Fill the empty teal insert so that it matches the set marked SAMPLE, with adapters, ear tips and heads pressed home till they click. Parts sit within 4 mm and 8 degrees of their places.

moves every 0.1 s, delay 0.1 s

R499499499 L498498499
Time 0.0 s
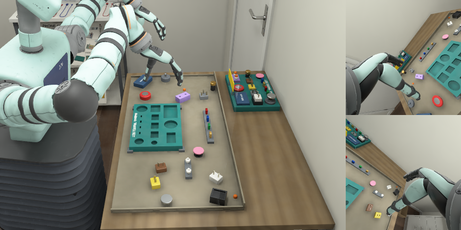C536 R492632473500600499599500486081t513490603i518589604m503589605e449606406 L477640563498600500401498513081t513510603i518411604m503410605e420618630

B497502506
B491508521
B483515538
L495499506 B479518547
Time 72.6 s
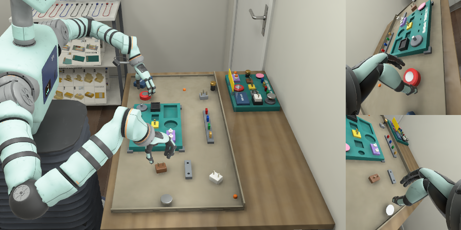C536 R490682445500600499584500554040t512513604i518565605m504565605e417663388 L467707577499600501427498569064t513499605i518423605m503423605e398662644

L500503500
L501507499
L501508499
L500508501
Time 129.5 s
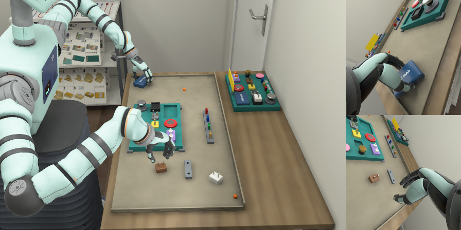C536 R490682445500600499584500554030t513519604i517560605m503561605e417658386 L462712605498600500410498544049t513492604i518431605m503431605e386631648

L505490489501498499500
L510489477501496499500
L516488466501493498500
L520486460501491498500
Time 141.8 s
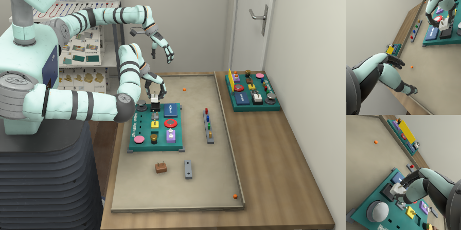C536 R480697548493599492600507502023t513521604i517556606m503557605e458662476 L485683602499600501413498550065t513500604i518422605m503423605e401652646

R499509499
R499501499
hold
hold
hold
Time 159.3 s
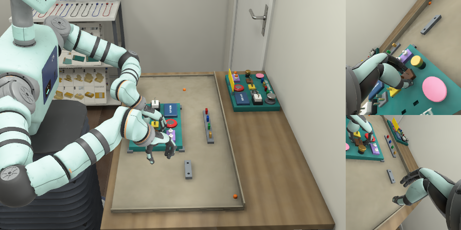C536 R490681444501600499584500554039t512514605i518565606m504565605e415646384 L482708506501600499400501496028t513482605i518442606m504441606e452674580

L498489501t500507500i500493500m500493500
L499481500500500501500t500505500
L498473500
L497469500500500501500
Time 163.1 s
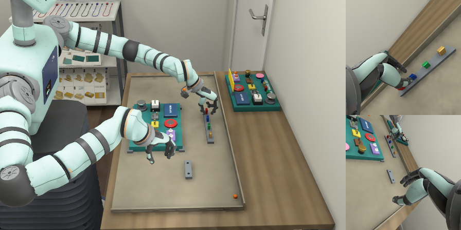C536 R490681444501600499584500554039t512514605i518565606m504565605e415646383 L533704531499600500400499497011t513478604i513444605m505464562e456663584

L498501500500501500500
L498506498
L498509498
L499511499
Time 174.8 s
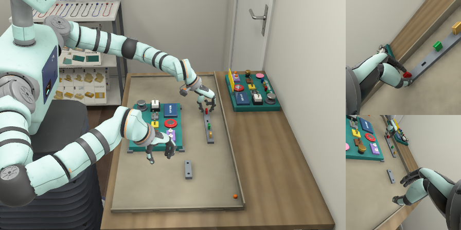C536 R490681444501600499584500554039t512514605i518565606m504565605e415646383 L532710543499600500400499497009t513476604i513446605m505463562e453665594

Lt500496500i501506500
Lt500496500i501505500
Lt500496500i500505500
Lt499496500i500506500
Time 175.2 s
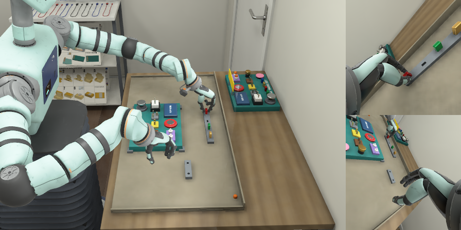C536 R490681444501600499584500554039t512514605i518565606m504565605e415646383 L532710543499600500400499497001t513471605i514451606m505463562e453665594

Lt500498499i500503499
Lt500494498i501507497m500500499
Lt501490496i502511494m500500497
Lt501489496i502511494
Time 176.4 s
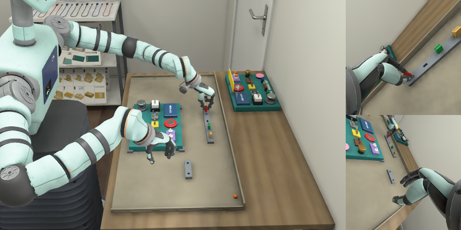C536 R490681444501600499584500554039t512514605i518565606m504565605e415646383 L530705543499600500400499497000t513470605i513453606m505463555e453664595

L465485491e496499513
L457488489502500499500m500499498e495500513
L454489489502500499500
L453489489502500499500
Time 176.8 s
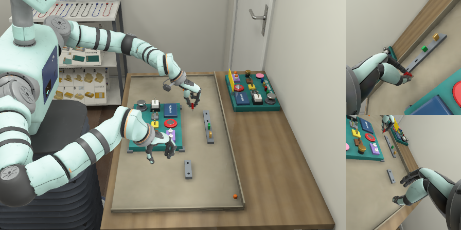C536 R490681444501600499584500554039t512514605i518565606m504565605e415646383 L513699538502600502400502497000t513470605i514453605m505462553e450665601

L452489489502500499500
L452489489502500499500
L452489488502500500500
L452489487502500500500
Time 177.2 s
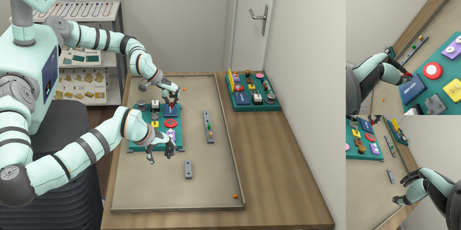C536 R490681444501600499584500554039t512514605i518565606m504565605e415646383 L492695533505600505400505497000t513470605i514454605m505462553e449666602

L453489487502500499500
L454491488502500499500e511486488
L460497490502500500500e513480487
L468505492502500500500e512477487
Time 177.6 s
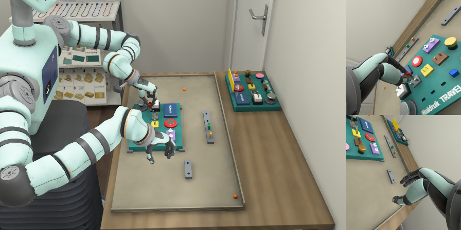C536 R490681444501600499584500554039t512514605i518565606m504565605e415646383 L474692527507599507400507497000t513470605i514454605m505462553e453660598

L478513496
L488518500
L495519501
L498516500
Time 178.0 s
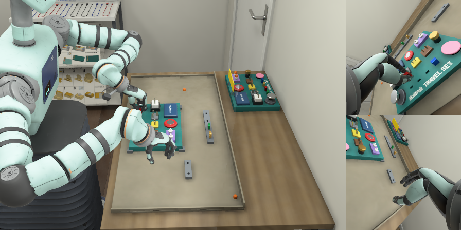C536 R490681444501600499584500554039t512514605i518565606m504565605e415646384 L468700526507599508400507497000t513470605i514454605m505462553e453661596

L499509500
hold
hold
hold
L497501500502497500500
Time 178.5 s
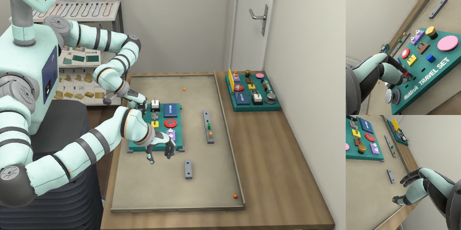C536 R490681444501600499584500554039t512514605i518565606m504565605e415646384 L468703526507599508400507497000t513470605i514454605m505462553e453664596

L496503500503494499500e508490487
L497503499502495499500e507488489
L498502499
L497500499e502496497
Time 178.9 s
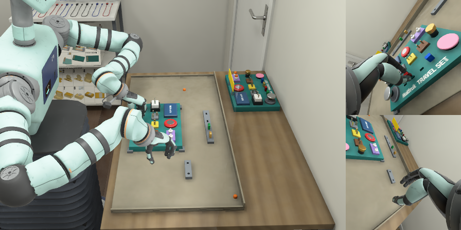C536 R490681444501600499584500554039t512514605i518565606m504565605e415646384 L467704525507599512401508491000t513470605i514454605m505462553e455660592

L496499499
hold
L498499500499500501500t502487496
L499500501496500503500
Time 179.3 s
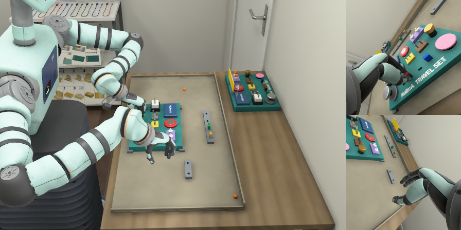C536 R490681444501600499584500554039t512514605i518565606m504565605e415646384 L467704525507599512401508491000t513470605i514454605m505462553e456659591

L501500503495500505500
L501500505495500505500
L501501504495500504500
L500500502
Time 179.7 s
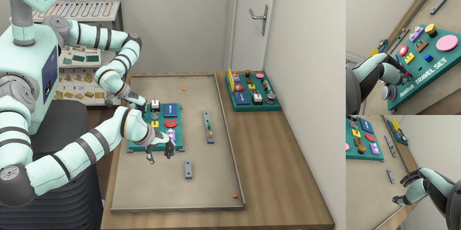C536 R490681444501600499584500554039t512514605i518565606m504565605e415646384 L467705526500600505400500491000t513470605i514454605m505462553e453662596

L499500501499500501500
L499499501
hold
Lt502486495i502513495
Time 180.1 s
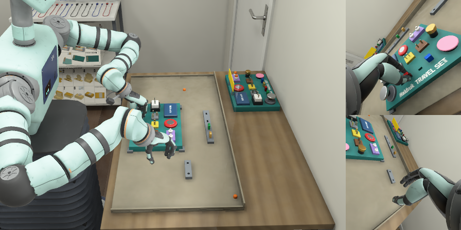C536 R490681444501600499584500554039t512514605i518565606m504565605e415646384 L467705526498600503400499491000t513470605i514454605m505462553e452662597

L500499501t502485494i503514494
L500500502t502484494
L500501502i502515494
L500502501
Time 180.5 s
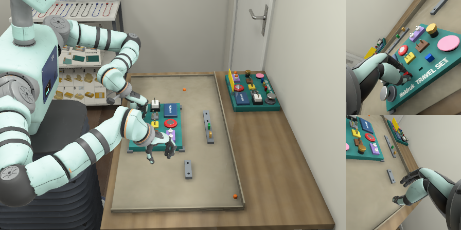C536 R490681444501600499584500554039t512514605i518565606m504565605e415646384 L468705526498600503400499491000t513469604i516453606m505462553e452663598

L499503501
L499504501
L499505501500501500500
L498506502
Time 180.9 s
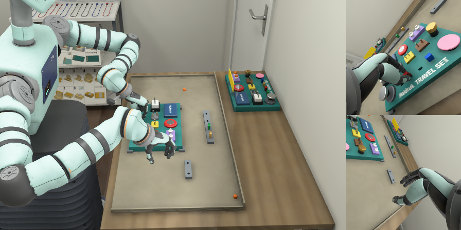C536 R490681444501600499584500554039t512514605i518565606m504565605e415646384 L468706526499600503400499491000t512469604i513453606m506462553e452664598

L499505502
L499504501
L499504501
hold
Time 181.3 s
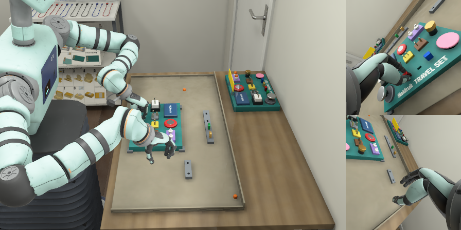C536 R490681444501600499584500554039t512514605i518565606m504565605e416646384 L468707526499600503400499492000t513469604i513453606m506462553e451665598

L499501501
L499499501
L499498501
L499497501
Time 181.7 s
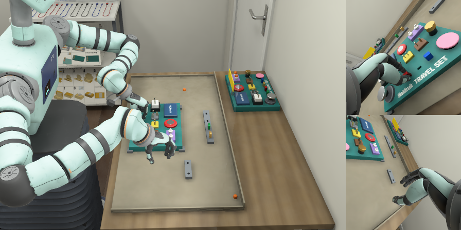C536 R490681444501600499584500554039t512514605i518565606m504565605e416646384 L468707526498600503400499492000t513469604i513453606m506462553e452664598

L499497501
L499497501
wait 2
L499498501t501492497i501508497
L499499501t500499500i499500500
Lt500501500i500499500
Lt500501500i500498500
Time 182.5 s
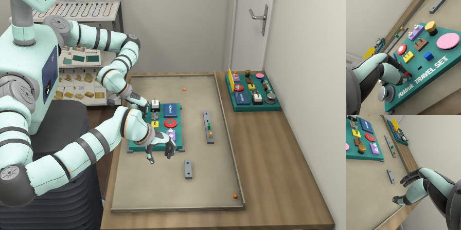C536 R490681444501600499584500554039t512514605i518565606m504565605e415646384 L468707526499600503400499492002t513471605i513452606m506462553e452664598

Lt500502500i500498500
L499496501t500502500i499497500
L499488500t500507500i499493500m500502503
L502481500t500505500m500501503
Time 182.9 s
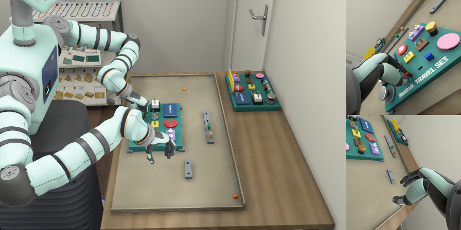C536 R490681444501600499584500554039t512514605i518565606m504565605e415646384 L468705526498600503400499492006t512474605i513448606m506462553e452662598

L513479500m500500505
L525482499m500500503e501496501
L537490497499501500500m500502504e499505499
L545498496m500501504
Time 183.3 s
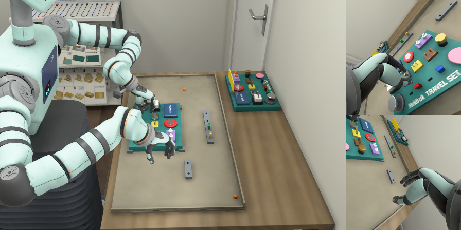C536 R490681444501600499584500554039t512514605i518565606m504565605e415646384 L478698525498600503400498493011t512477605i512444606m506464558e453660597

L550501496499501499500m500501503
L551501495
L551502495499502499500m500499502
L551503494
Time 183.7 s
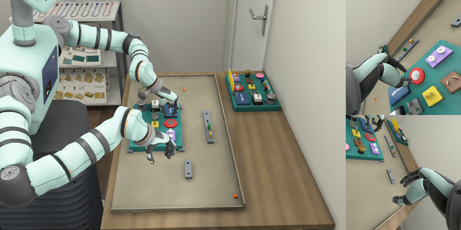C536 R490681444501600499584500554039t512514605i518565606m504565605e415646383 L501699523497600502400497494011t512477605i512444606m506464561e455661592

L551502494498501498500
L550502495498501498500
L547503495499502498500
L541504495
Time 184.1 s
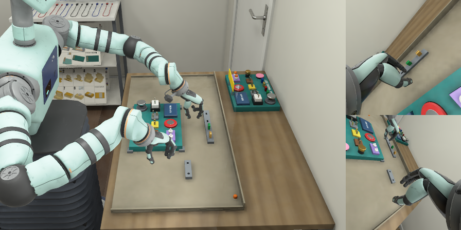C536 R490681444501600499584500554039t512514605i518565606m504565605e415646383 L523701520497600501400497496011t512477605i512444606m506463562e458659581

L529506496499501498500
L517508498
L507504500
hold
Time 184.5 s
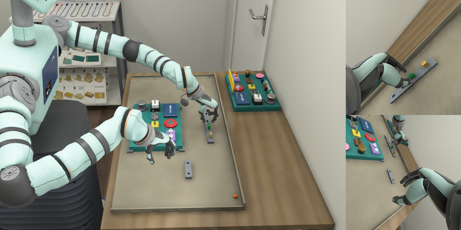C536 R490681444501600499584500554039t512514605i518565606m504565605e415646383 L533704518498600500400498497011t512477605i512444606m506463562e458658574

L499499501
hold
hold
L498504500
L498508500
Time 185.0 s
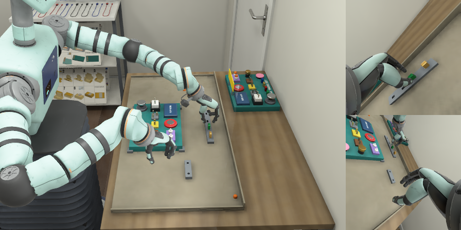C536 R490681444501600499584500554039t512514605i518565606m504565605e415646383 L533705518499600500400499497011t512477605i512444606m506463562e458659574

L499509500
L500509500499499500500
L499505500
hold
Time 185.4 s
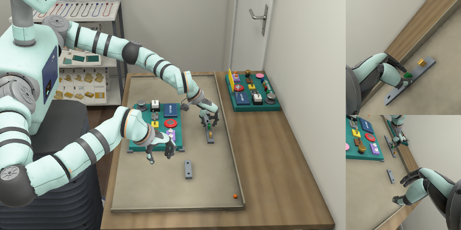C536 R490681444501600499584500554039t512514605i518565606m504565605e415646383 L533709518498600499400498496011t512477605i512444606m506463562e458661572

hold
Lt500496500i500505500
L499499501t500494500i501507500
Lt500494500i501508500
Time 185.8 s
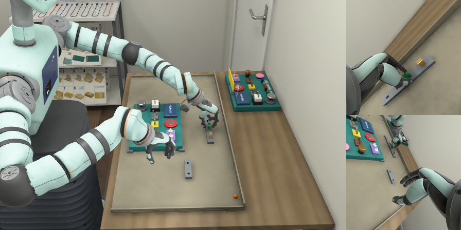C536 R490681444501600499584500554039t512514605i518565606m504565605e415646383 L533710518498600499400498496007t512475605i513447606m506463562e458661572

Lt500494500i501508500
L499498501t500495500i501508499
Lt500498500i501506499
Lt501495498i501507498
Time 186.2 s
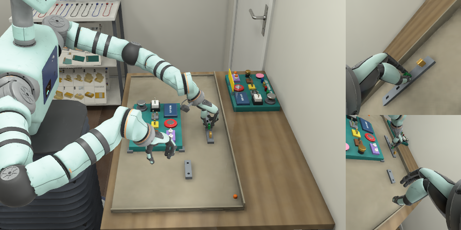C536 R490681444501600499584500554039t512514605i518565606m504565605e415646383 L533710518498600499400498496001t512471605i513453606m506463562e458661572

Lt501490496i502510496m500500497
Lt501486495i502513495
Li502512495
Lm500500497
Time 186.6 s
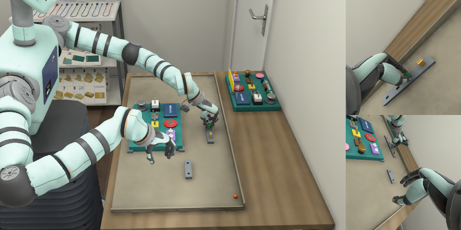C536 R490681444501600499584500554039t512514605i518565606m504565605e415646383 L533710518498600499400498496000t512470605i514454606m506463560e458661572

Lt502488496
L498497501m500500497
L499491501
L498484501m500500497
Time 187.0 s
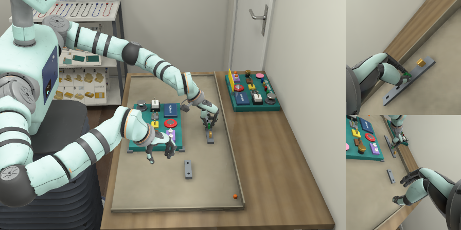C536 R490681444501600499584500554039t512514605i518565606m504565605e415646383 L533708518498600499400498496000t512470604i514454606m506463556e458660573

L487480504e502493513
L475481508499500500500
L464485511498500501500m500499498
L456488513498500503500
